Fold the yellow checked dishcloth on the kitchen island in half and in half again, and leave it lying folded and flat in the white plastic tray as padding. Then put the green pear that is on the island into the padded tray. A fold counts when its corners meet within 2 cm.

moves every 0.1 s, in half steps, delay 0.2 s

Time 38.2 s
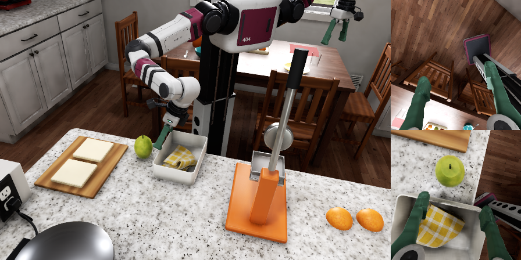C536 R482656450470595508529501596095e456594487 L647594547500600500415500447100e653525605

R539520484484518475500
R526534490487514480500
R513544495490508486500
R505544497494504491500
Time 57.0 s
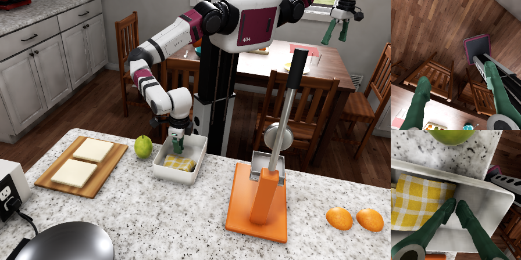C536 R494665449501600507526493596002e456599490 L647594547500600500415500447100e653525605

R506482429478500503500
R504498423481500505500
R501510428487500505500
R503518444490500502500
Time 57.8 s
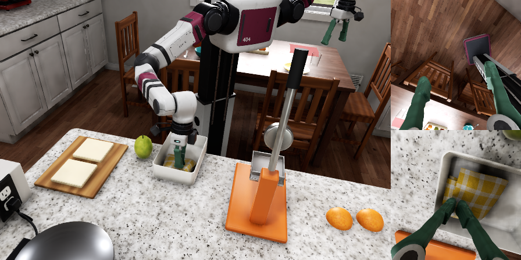C536 R497665425498599487526513596002e465605482 L647594547500600500415500447100e653525605

R518504496
R518502496
R518502496
R516502496
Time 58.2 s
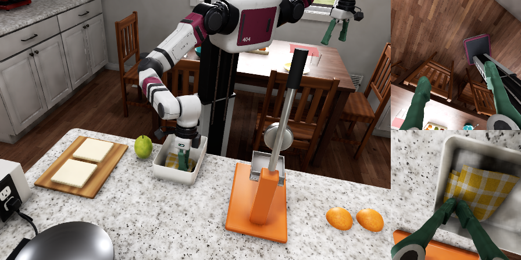C536 R500666424498599486526514596002e468607481 L647594547500600500415500447100e653525605

R514502497
R510506498
R504510499
R502512500
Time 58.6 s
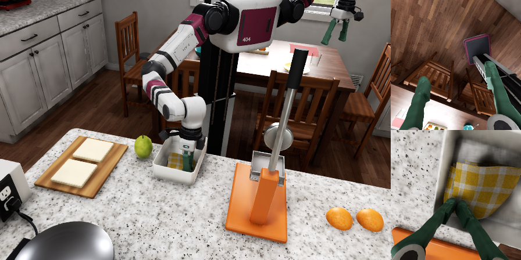C536 R503667424497599486526514596002e470609480 L647594547500600500415500447100e653525605

R500510500
R500506500
hold
hold
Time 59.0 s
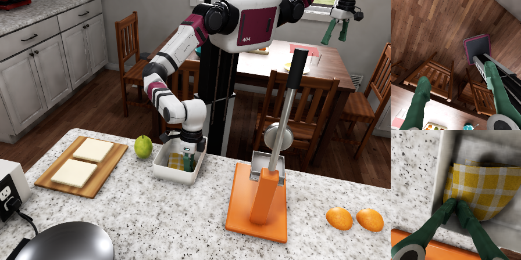C536 R503669424498599486526514596002e471611481 L647594547500600500415500447100e653525605

R500482500
R500464500
R496456501500500502500
R487456505503500503500
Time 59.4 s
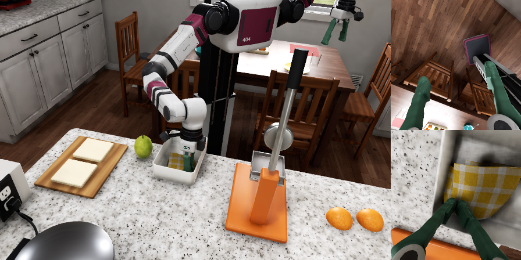C536 R503665424498599486526514596002e470608480 L647594547500600500415500447100e653525605

R467462516509500510500
R443474528514502517500
R431480531517502521500
R427482532519502520500
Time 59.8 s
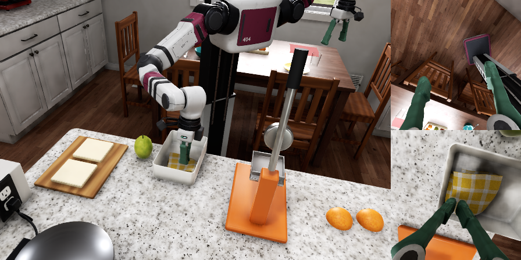C536 R496657427490599492525511596002e466601479 L647595547500600500415500447100e653525605

R426484534519502520500
R433486530517502521500
R460490520511502514500
R487496507
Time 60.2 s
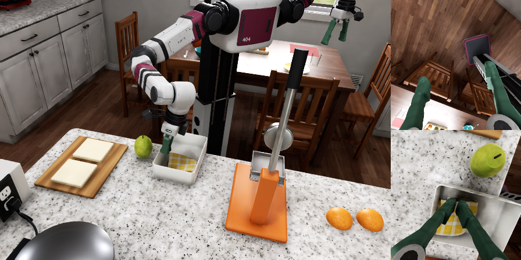C536 R480654434475597505526501597002e461595481 L647594547500600500415500447100e653525605

hold
hold
hold
R506506490486498493500
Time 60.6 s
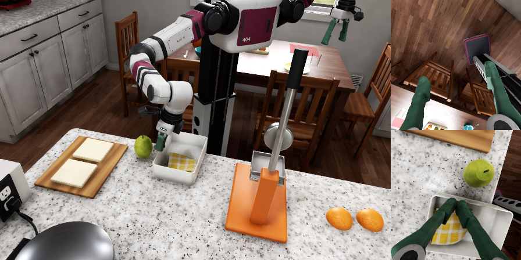C536 R479653435473596507526500596002e461595481 L647594547500600500415500447100e653525605

R512512483474498488500
R514518482472498486500
R513528485476498487500
R506548492486498491500
